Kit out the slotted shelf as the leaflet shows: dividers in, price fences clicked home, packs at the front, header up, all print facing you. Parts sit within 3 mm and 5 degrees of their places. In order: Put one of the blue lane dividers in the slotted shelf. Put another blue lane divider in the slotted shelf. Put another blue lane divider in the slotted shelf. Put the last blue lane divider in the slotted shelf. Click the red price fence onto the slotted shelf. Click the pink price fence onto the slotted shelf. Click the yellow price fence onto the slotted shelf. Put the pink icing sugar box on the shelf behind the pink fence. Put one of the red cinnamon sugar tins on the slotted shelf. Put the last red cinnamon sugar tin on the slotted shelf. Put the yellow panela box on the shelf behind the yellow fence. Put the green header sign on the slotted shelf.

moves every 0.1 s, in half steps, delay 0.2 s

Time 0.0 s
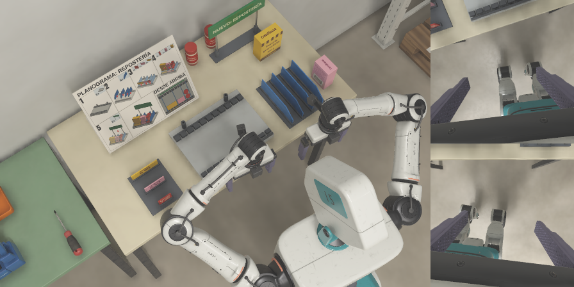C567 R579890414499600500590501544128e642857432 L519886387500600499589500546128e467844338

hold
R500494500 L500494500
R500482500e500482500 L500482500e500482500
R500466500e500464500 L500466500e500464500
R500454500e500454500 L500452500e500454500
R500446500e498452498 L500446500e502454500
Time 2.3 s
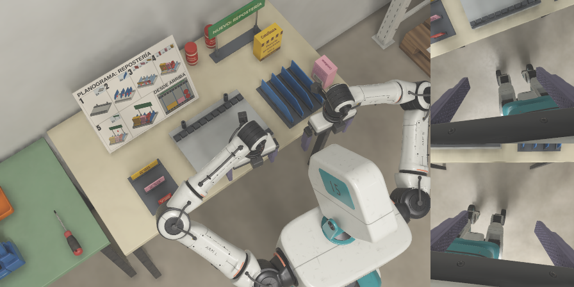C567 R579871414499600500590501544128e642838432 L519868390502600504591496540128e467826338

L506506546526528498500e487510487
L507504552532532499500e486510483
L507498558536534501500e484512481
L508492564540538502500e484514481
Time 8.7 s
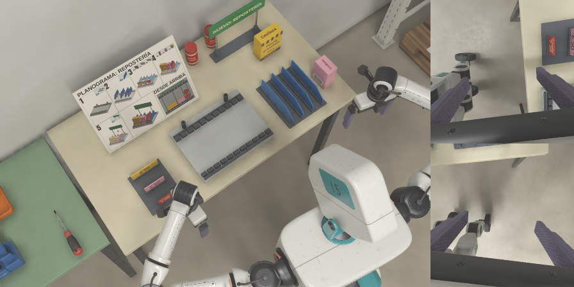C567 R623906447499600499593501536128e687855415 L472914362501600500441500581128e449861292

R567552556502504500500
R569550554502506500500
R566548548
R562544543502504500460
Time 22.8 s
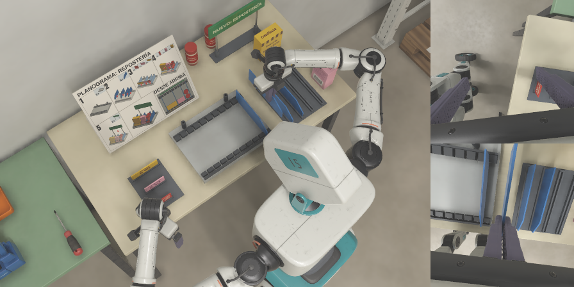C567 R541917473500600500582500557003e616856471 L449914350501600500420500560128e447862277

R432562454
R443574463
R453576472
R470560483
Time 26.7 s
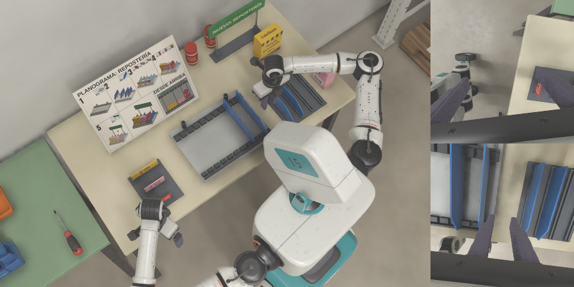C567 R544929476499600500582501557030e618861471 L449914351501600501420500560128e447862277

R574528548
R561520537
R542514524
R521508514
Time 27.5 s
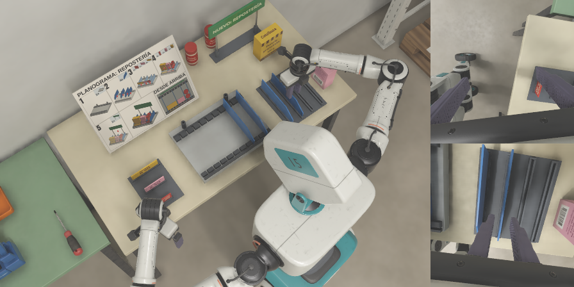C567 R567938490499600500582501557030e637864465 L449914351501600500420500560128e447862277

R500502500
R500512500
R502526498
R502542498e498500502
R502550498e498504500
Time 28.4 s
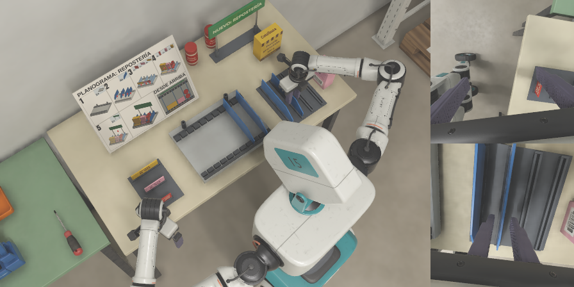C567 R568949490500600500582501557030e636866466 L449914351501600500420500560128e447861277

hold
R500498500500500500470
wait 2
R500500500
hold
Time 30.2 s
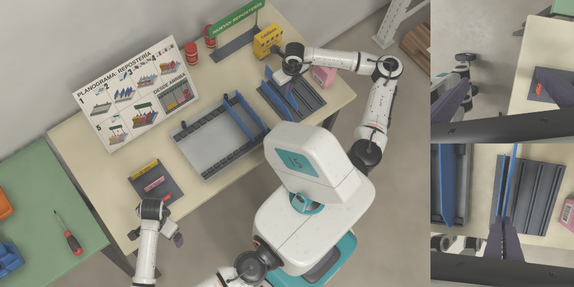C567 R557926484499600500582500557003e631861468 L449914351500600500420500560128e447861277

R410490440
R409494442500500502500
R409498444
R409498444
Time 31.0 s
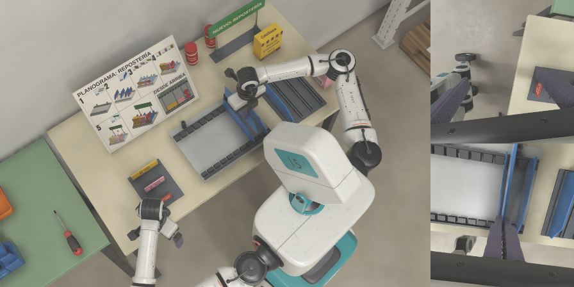C567 R519922458500600500582500557003e593857471 L449914351500600500420500560128e447862278

R436560457
R449566466
R470554483
R487536493
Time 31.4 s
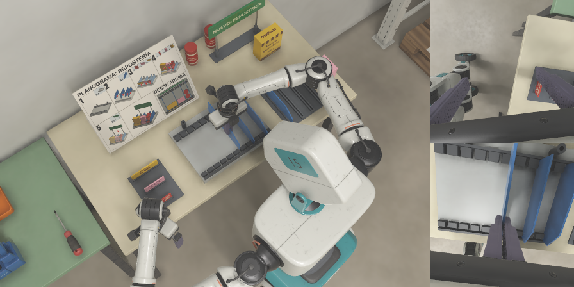C567 R504933448500600500582500557003e576861467 L449914351501600500420500560128e447861277

R496516498
hold
hold
R500504500
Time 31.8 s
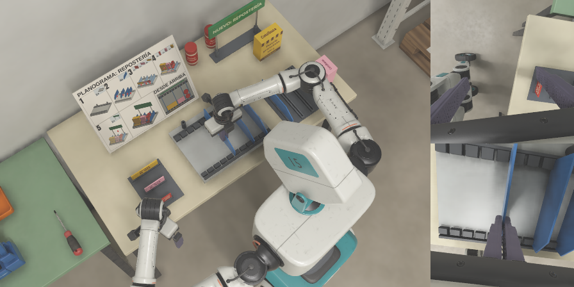C567 R501940446499600500582501557003e572865465 L449914351501600500420500560128e447861277

R500510498
R500514498
R500516498
R500516500
R500520500
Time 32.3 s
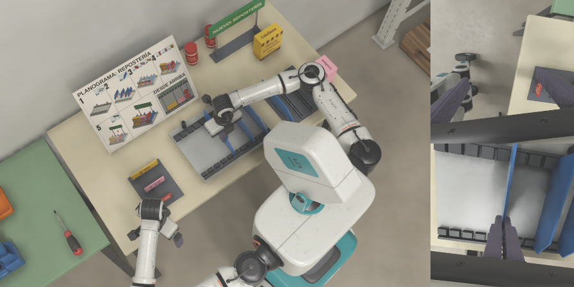C567 R501942446499600500582500557003e571866465 L449914351501600500420500560128e447861277

hold
hold
hold
R500506500500500500521
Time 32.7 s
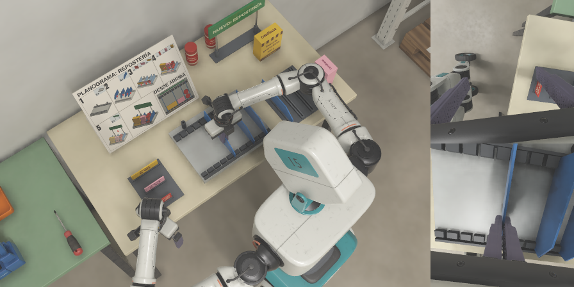C567 R501944446499600500582501557003e571867465 L449914351501600500420500560128e447861277

hold
hold
hold
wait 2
R500496498
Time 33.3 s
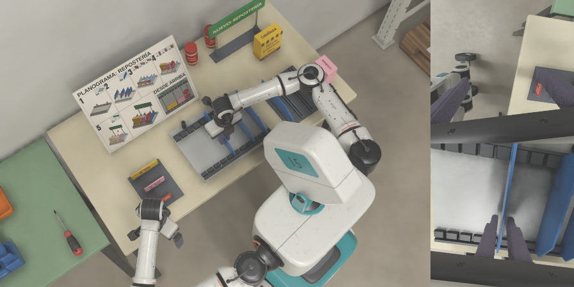C567 R501945446500600500582500557025e571868465 L449914351501600500420500560128e447861277

R500486500
R500472500
R500448500
R502428500500500500506
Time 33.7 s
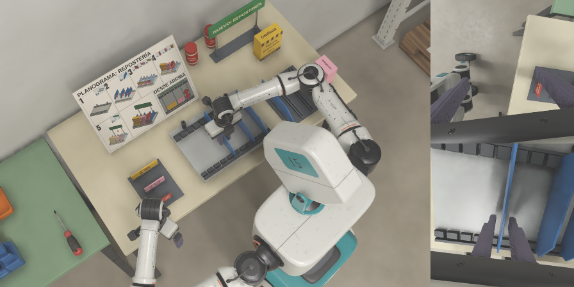C567 R501944446499600500582501557024e571867465 L449914351501600500420500560128e447861277

R513418509
R528418522
R551438534
R570466546
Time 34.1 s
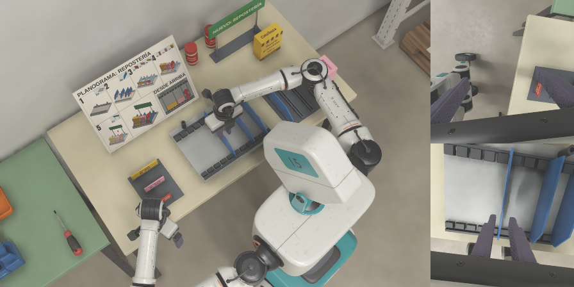C567 R502930446499600500582501557031e573860466 L449914351501600500420500560128e447861277

R581492553
R587506555e590500518
R587514555e589500512
R585516553
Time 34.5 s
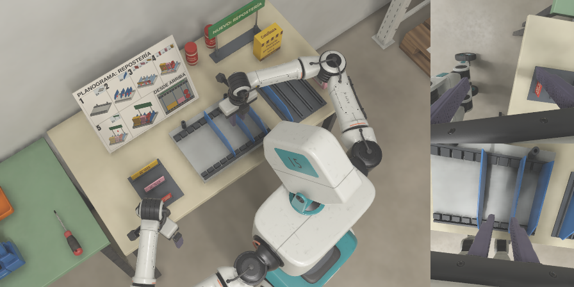C567 R515921456499600500582501557030e588857470 L449914351501600501420500560128e447861277

R583522553
R583528553
R581536553
R577542552
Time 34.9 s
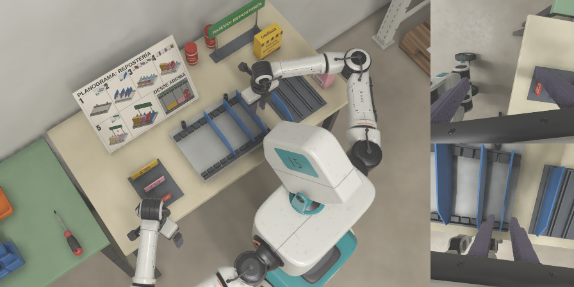C567 R534924467499600500582501557030e608858472 L449914351501600501420500560128e447861277

R570544548
R562542543
R545530530
R525518516
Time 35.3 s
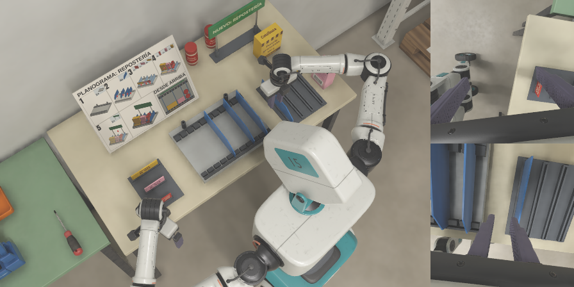C567 R551933479499600500582501557030e624862470 L449914351501600501420500560128e447861277

R509508507
R502504502
R500500500
hold
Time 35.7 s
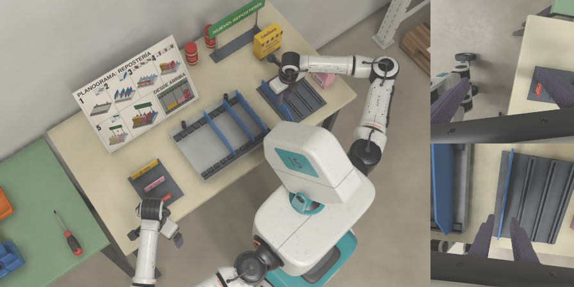C567 R557938483499600500582501557030e630864468 L449914351501600500420500560128e447861277

hold
hold
R498514500
R498530500
R500544498
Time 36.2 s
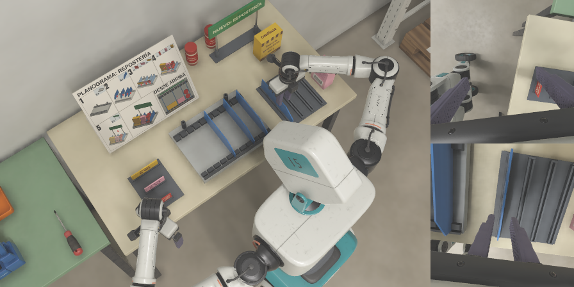C567 R557938483499600500582501557030e630864468 L449914351501600500420500560128e447861277

R502550498
R502544500
R500530502
R498514502
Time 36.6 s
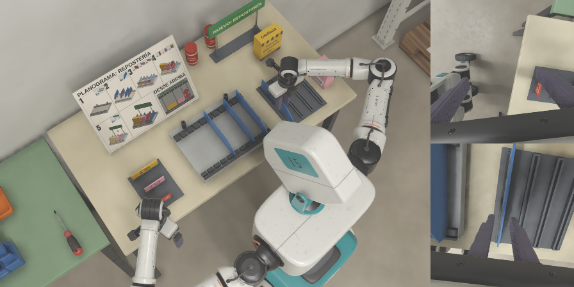C567 R557946483499600500582501557030e629867468 L449914351501600500420500560128e447861277

R500504500
hold
R500500500500500500470
hold
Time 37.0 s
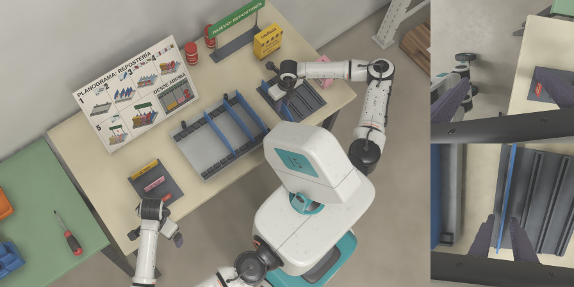C567 R557950483499600500582501557030e628868469 L449914351501600500420500560128e447861277

hold
hold
hold
hold
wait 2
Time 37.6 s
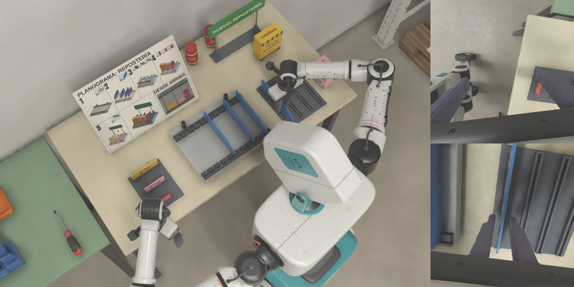C567 R557950483499600500582501557016e628868469 L449914351501600500420500560128e447861277

R500498500
R500486500
R500468500e504486500
R496442496e502474502
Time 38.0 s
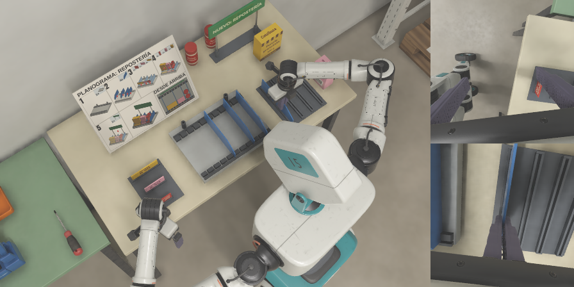C567 R557950483499600500582501557003e628868469 L449914351501600500420500560128e447861277

R487424491
R468418477
R447424463
R428442452
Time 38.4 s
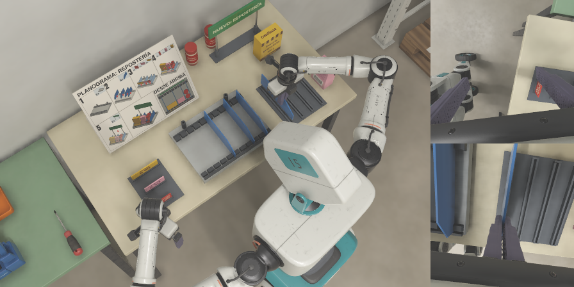C567 R555937482499600500582501557003e629864469 L449914351501600500420500560128e447862277

R415464445
R411476442
R410480440
R408482440
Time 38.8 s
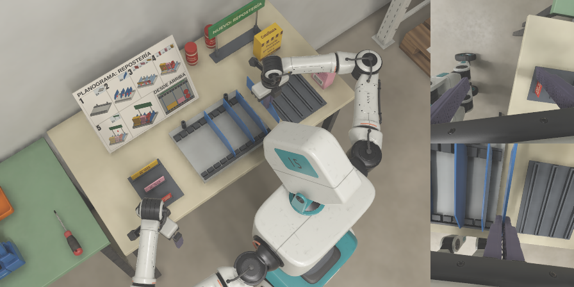C567 R539926471500600500582500557003e615860472 L449914351500600500420500560128e447862277

R407486442e405484492
R409484442
R410482440
R408482438
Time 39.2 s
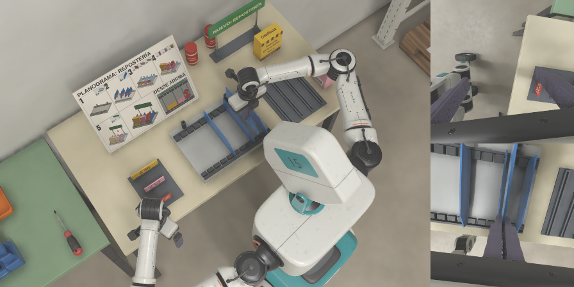C567 R519922458500600500582500557003e594857471 L449914351500600500420500560128e447862277

R406486438
R408500438
R411518442
R417540447
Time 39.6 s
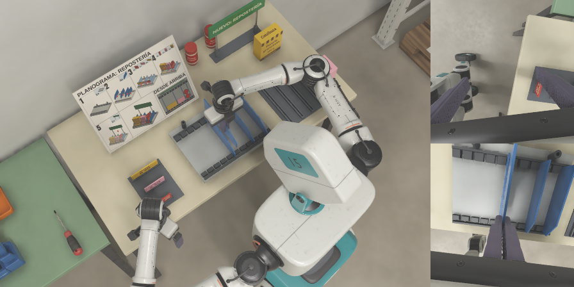C567 R499919444500600500582500557003e572855465 L449914351500600500420500560128e447862277

R426560454
R438572461
R451572470
R468558481
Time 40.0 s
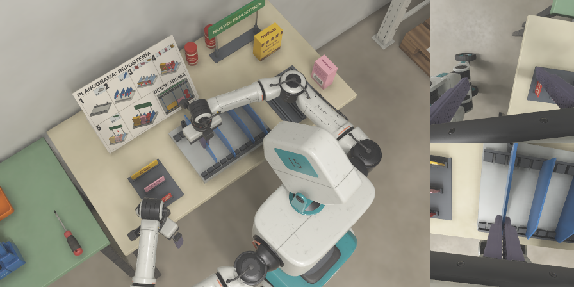C567 R482928433500600500582500557003e554859454 L449914351500600500420500560128e447862277

R485540491
R496520498
hold
R500502502
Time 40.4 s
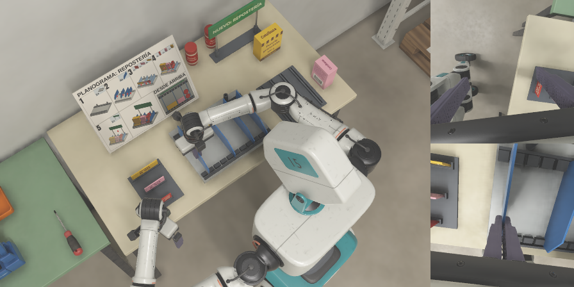C567 R476939429500600500582500557003e547866447 L449914351501600500420500560128e447862277

hold
R500500500
hold
R500502500
R500510500
R500516500
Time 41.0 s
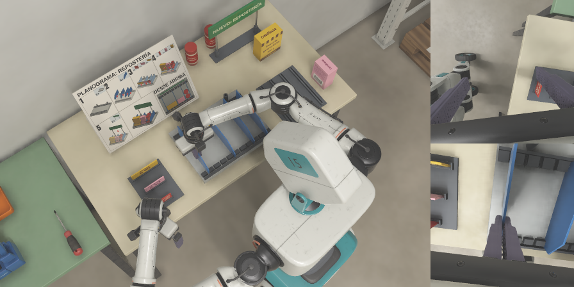C567 R476940429499600500582501557003e547866447 L449914351501600500420500560128e447862277

R500516500
R500516500
R500518500
R500514500
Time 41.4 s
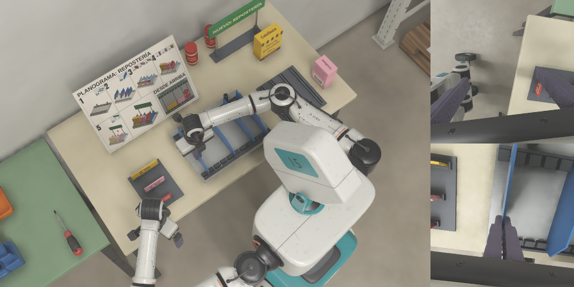C567 R476943429499600500582501557003e547868447 L449914351501600500420500560128e447862277

hold
hold
R500508500500500500521
hold
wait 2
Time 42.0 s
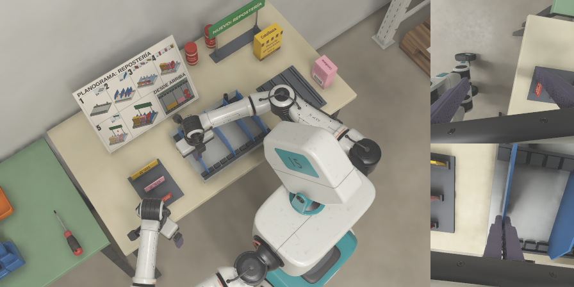C567 R476944429499600500582500557003e547869447 L449914351500600501420500560128e447862277

hold
R500498500
R500496500 L500500500
R500486500 L496510500
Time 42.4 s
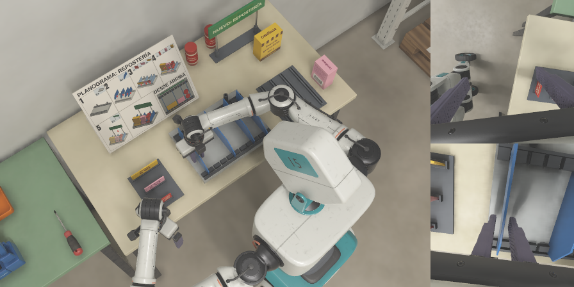C567 R476946429500600500582500557024e547869446 L449914351501600500420500560128e447862277

R500470500 L490522501
R502448500500504500500 L482542502
R504430500500512500540 L472560502
R508420501500532500540 L466574503
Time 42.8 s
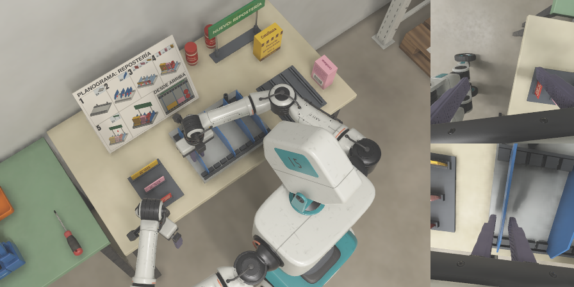C567 R476942429499600500582501557024e547867447 L448916351501600500420500560128e447862277

R516420505500554500540 L464580503
R533430513500568500540 L464576503
R550442522498574498540 L468566501500502502460
R569454530498576498538e560466545 L478548500500502502460
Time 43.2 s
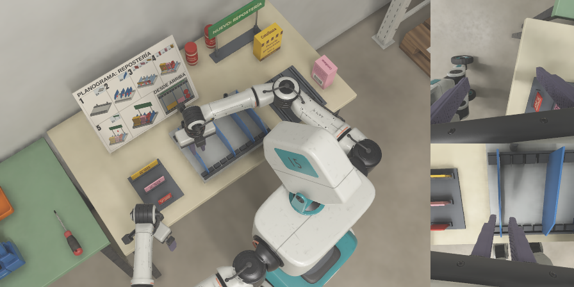C567 R478926429499600500593501536025e549859449 L441932351501600500420501560128e448865277

R585464533500574498500 L488530501502500500460
R595476534500574500500 L496514500
R599486535500574500500
R604492537498574498500 L500500500500500502460
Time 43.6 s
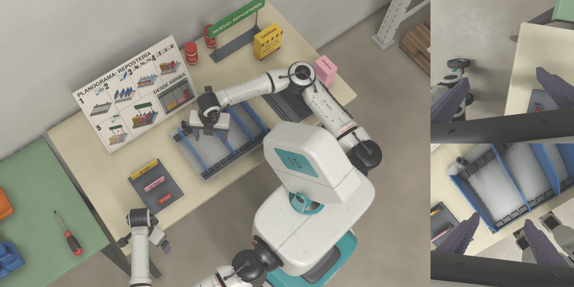C567 R492915434499600501598501481085e562851459 L436943351501600500421501561128e447868278

R606494539498574498500 L500500500500500502460
R606494537498574498500 L500500500500500500460
R605492535500576498500 L500500500500500500460
R604488537500576498500 L500500500500500500460
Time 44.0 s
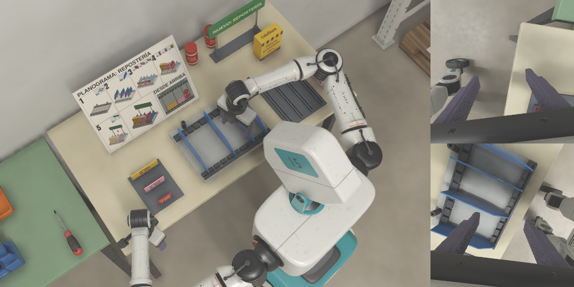C567 R511913441499600501578502437085e584850468 L436943351500600501420500561088e447868278

R600488537498574498500e604494501 L500500500500500500478
R600492539498574498500
R602500541500574498500
R602508541500574498500
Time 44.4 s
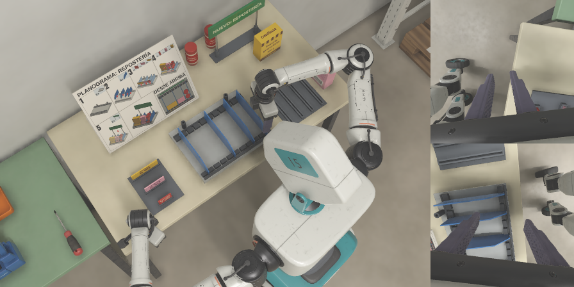C567 R535910450499600501525501403085e608849471 L436943351501600501420500561030e447868278

R598516540500572498500
R587520535500564498500
R573522526500554498500
R550518518500538498500
